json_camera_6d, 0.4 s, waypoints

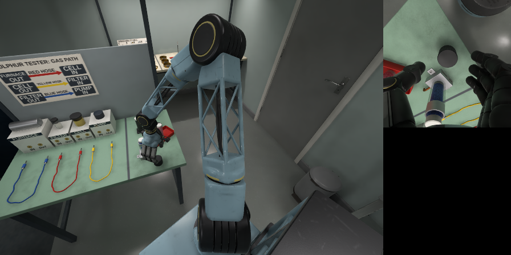R -211 146 935, 0 73 69, -35 64 -68, 90, tips 0 -57 176, 30 55 178, 0 56 178, -30 55 178. Camera 1661, 0 -73 -69
{"arm": {"position": [-0.211, 0.146, 0.935], "rotation": [0.937, 0.238, -0.255, -0.349, 0.642, -0.682], "gripper": 0.090, "thumb": [0.000, -0.057, 0.176], "index": [0.030, 0.055, 0.178], "middle": [0.000, 0.056, 0.178], "ring": [-0.030, 0.055, 0.178]}}

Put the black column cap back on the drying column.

{"arm": {"position": [-0.212, 0.174, 0.961], "rotation": [0.939, 0.237, -0.250, -0.344, 0.644, -0.683], "gripper": 0.090, "thumb": [0.000, -0.058, 0.176], "index": [0.030, 0.055, 0.178], "middle": [0.000, 0.055, 0.178], "ring": [-0.030, 0.055, 0.178]}}
